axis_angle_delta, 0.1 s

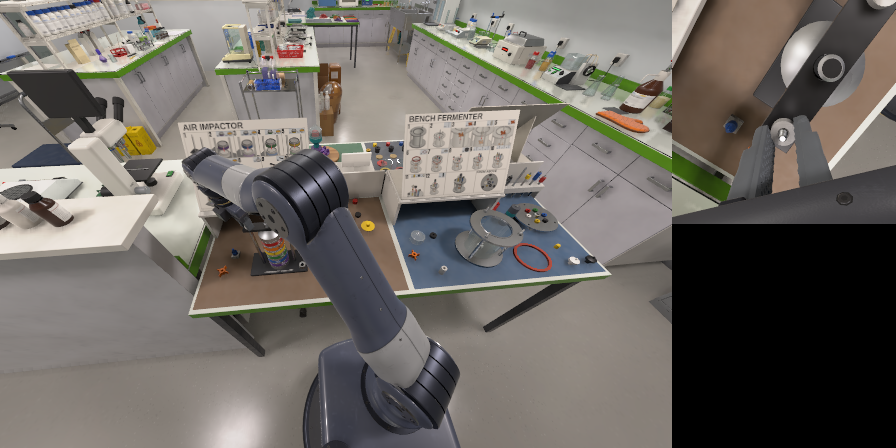R 491 370 236, 11 -9 -99, -64 -77 0, 19. Base. Head -6 49. Camera 19 147 751, 65 -7 -75, -11 -99 0

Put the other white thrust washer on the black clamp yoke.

position: 0.1 0.0 -0.1; gripper: 3.4
base: 0.0 0.0 0.0
